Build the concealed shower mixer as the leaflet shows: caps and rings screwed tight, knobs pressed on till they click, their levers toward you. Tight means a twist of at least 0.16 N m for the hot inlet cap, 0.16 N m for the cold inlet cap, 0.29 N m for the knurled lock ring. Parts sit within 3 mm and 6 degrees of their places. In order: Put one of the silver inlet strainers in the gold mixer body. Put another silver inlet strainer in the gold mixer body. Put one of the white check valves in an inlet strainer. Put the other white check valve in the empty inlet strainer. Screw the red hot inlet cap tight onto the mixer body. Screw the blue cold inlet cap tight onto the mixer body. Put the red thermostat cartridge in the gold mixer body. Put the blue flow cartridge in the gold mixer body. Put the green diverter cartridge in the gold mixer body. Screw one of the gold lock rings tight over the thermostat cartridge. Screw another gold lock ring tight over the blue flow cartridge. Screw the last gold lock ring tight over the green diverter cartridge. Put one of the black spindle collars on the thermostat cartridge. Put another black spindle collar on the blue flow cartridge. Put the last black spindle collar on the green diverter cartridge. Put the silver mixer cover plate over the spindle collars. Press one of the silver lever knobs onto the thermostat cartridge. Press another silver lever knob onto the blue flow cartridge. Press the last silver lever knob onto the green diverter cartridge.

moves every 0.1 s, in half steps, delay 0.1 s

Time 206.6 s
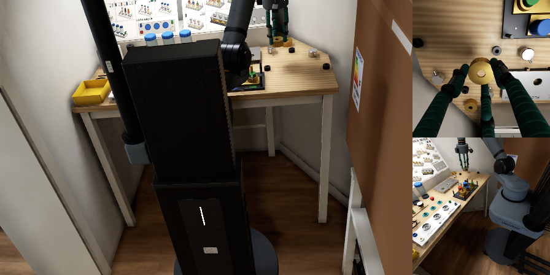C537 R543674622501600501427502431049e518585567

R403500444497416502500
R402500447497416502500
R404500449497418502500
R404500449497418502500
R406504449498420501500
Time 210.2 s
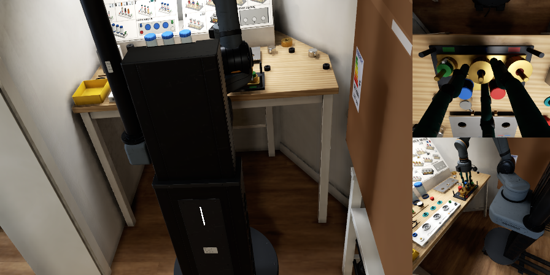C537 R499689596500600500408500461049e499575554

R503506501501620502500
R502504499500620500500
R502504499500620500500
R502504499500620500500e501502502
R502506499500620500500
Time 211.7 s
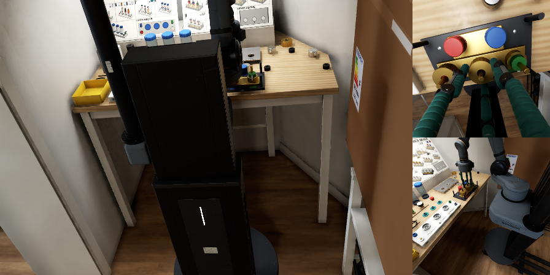C537 R499689596500600500597500524049e495572556

R499504498500520500500
hold
R500500500500494500500e508502497
R500504500500460500500
R503506501500422500500
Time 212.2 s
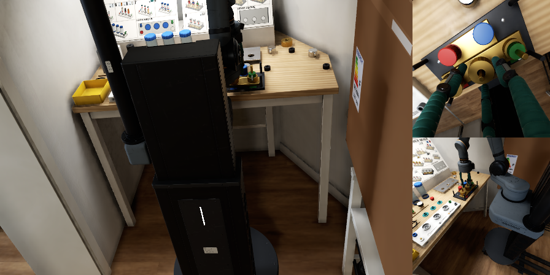C537 R498690596500600500599500513058e495573557

R501504502500396500500
R500502500500386500500
R500500500500382500500
R500500500500382500500
R500500500500382500500
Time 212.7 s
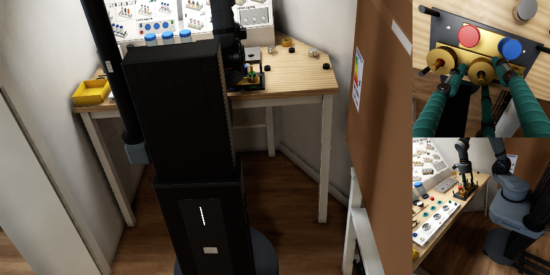C537 R499691596501600500542500591058e497574556

R500500500498380501500
R500500500498382501500
R500500500501382502500
R500500500501382502500
R500500500500380500500
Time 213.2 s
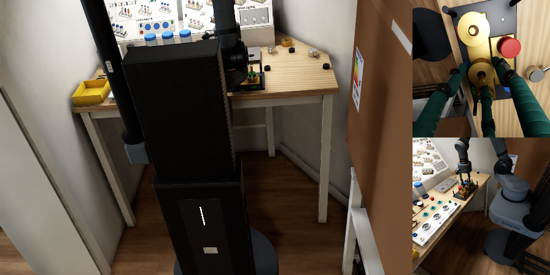C537 R499691596500600500436500577058e498574555

R501500502500380500500
R501500502500382500500
R500500500500382500500
R499500498500382500500
R500500500500382500500
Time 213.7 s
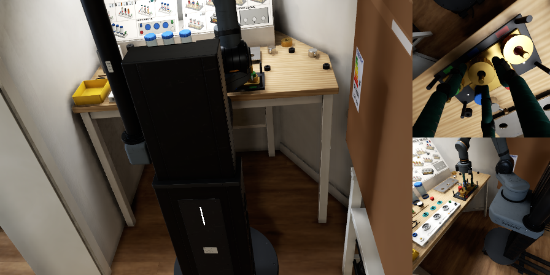C537 R499691597500600501403500476058e499575554

R500500500500380500500
R500500500499380498500
R500500500499380498500
R501500502500382500500
R501500502500384500500
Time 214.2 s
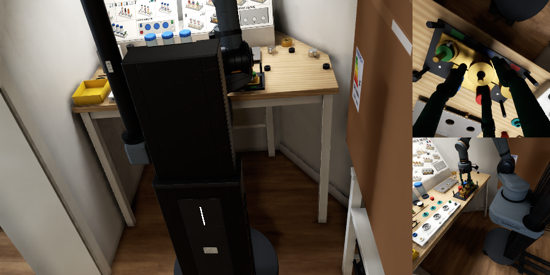C537 R499691596500600500480500402058e500576554

R500500500500392500500
R499500498500406500486
R501500497500442500500
hold
R500500500
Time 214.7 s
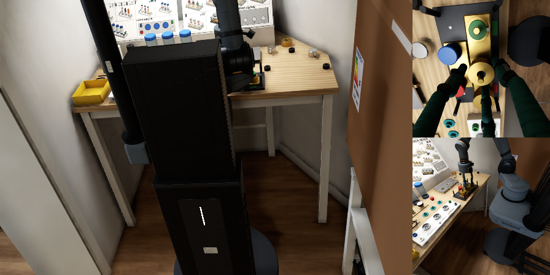C537 R499691596500600500555500416052e500576554

hold
hold
R500500500500500500494
hold
hold
R500502500500540500500e503506498
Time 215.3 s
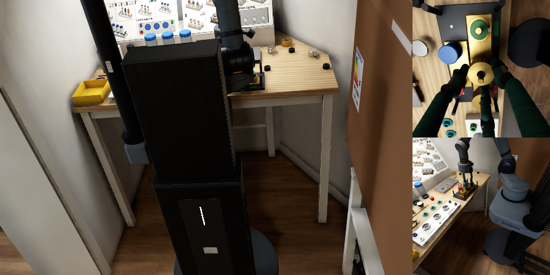C537 R499691596500600501554501416049e500576554

R500502500498582501500
R502502499498606501500
R502502499500616500500
R502502499500618500500
R500502500498618501500
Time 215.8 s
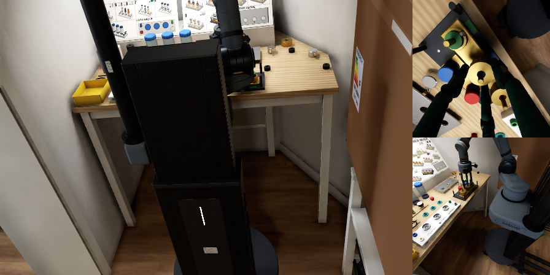C537 R499691596500600501474501404049e500576554

R500502500498618501500
R502502499500620500500
R500502500500620500500
R500502500500620500500
R500502500500620500500
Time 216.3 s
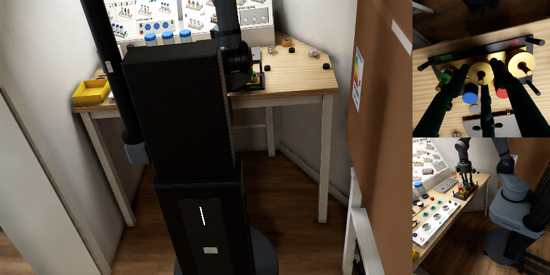C537 R499691596500600500402500481049e499575555

R500502500500620500500
R500502500500618500500e502500499
R500502500500618500500
R500500500500618500500
R500500500500620500500
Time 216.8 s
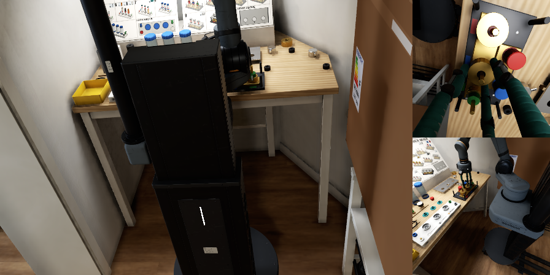C537 R499691596500600500440500580049e498575556

R500500500500620500500
R500500500500620500500
R500500500500620500500
R500500500500618500500
R500500500500618500500
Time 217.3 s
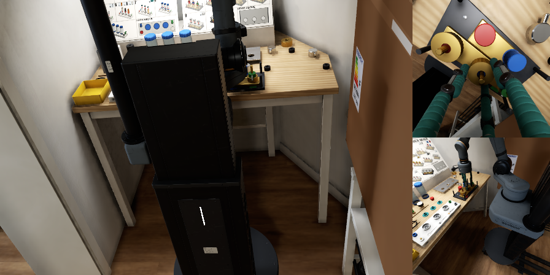C537 R499691596500600500547500588049e497574557

R500500500500618500500
R499500498500610500500
R499500498500594500515e497500499
R499500498500556500509
R499500498500520500500
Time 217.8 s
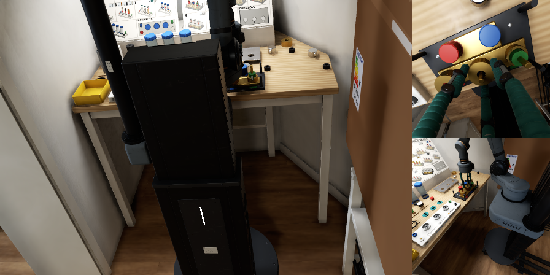C537 R499691596500600500599500511052e495573557

hold
R501500502500492500500
R501500502500458500500
R500500500500422500500
R499500498500398500500
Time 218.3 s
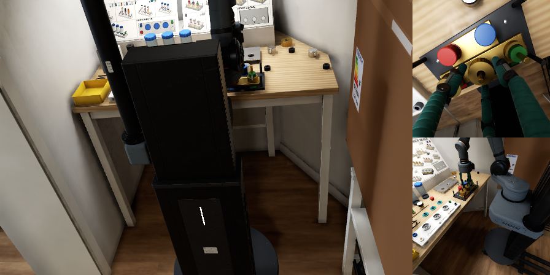C537 R499691596500600500596500528058e496573557

R500500500500386500500
R500500500500382500500
R500500500500382500500
R500500500500380500500
R501500502500380500500
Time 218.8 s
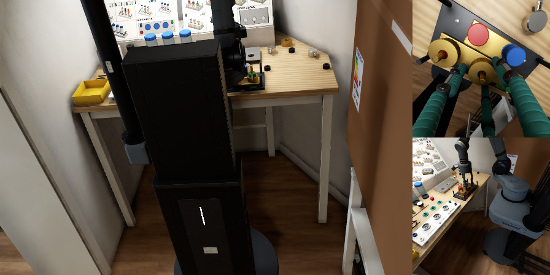C537 R499691596500600500521500598058e497574556

R501500502501382502500
R500502500501382502500
R502500499500382500500
R500500500500380500500
R500500500500382500500
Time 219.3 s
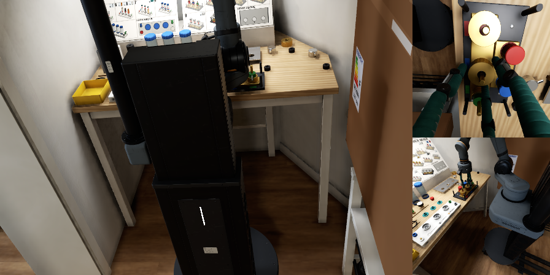C537 R499691596500600500421500561058e498575555

R500500500500382500500
R500500500498382501500
R498500501498380501500
R500500500500380500500
R500500500500382500500
